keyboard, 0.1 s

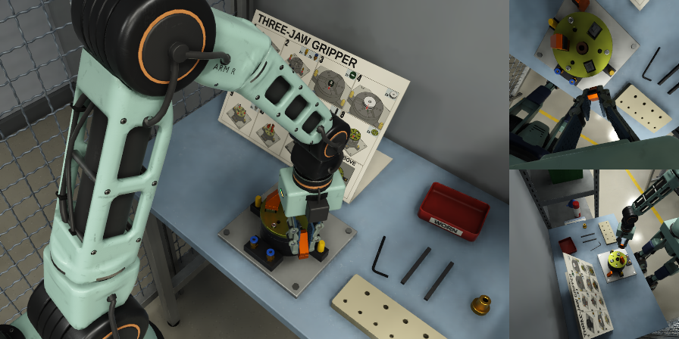R 93 753 504, -1 100 0, 98 1 20, 17. Base. Camera 867, 0 74 67, 100 -1 0

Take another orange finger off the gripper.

> f11 x17
